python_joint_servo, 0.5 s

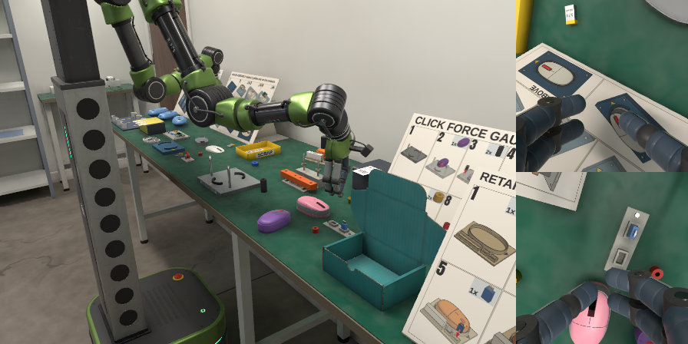R joints 66 22 79 41 -99 96, 353 -664 95, 0 1 -100, -91 -42 0, 7, tips 0 -12 146, 12 11 147, -12 11 147. L joints 14 9 104 -12 -112 -94, 508 281 132, 13 -46 -88, -23 85 -48, 28, tips 0 23 145, 12 -22 146, -12 -22 146. Torso joints 687. Base. Camera -295 -1385 505, 47 81 -35, 85 -52 -5
right.servo_j([1.160, 0.377, 1.376, 0.713, -1.728, 1.678])
right.gripper.move(0.007)
right.move_thumb(0.000, -0.012, 0.146)
right.move_index(0.012, 0.011, 0.147)
right.move_middle(-0.012, 0.011, 0.147)
left.servo_j([0.249, 0.154, 1.816, -0.212, -1.956, -1.635])
left.gripper.move(0.028)
left.move_thumb(0.000, 0.023, 0.145)
left.move_index(0.012, -0.022, 0.146)
left.move_middle(-0.012, -0.022, 0.146)
torso.move(0.687)
base.move(0.000, 0.000, 0.000)

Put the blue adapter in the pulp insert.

right.servo_j([1.232, 0.423, 1.306, 0.706, -1.731, 1.629])
right.gripper.move(0.006)
right.move_index(0.012, 0.012, 0.147)
right.move_middle(-0.012, 0.011, 0.146)
left.servo_j([0.249, 0.155, 1.814, -0.212, -1.956, -1.635])
left.move_index(0.012, -0.022, 0.147)
left.move_middle(-0.012, -0.022, 0.147)
